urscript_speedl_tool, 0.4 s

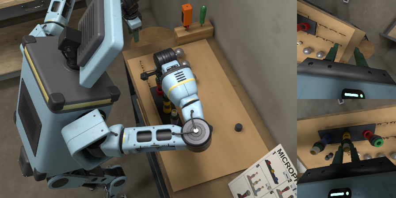R 3 1128 790, 0 100 -1, -39 1 92, 21. L -138 1082 1082, 0 100 0, -47 0 88, 50. Base. Camera 1291, -5 83 56, 100 6 0

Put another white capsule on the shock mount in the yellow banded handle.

speedl(in_tool([0.000, 0.000, 0.000, 0.00, 0.00, 0.00]), a=5) # right
rq_move(159) # right
speedl(in_tool([0.000, 0.000, 0.000, 0.00, 0.00, 0.00]), a=5) # left
rq_move(139) # left
set_base([0.000, 0.000, 0.000])
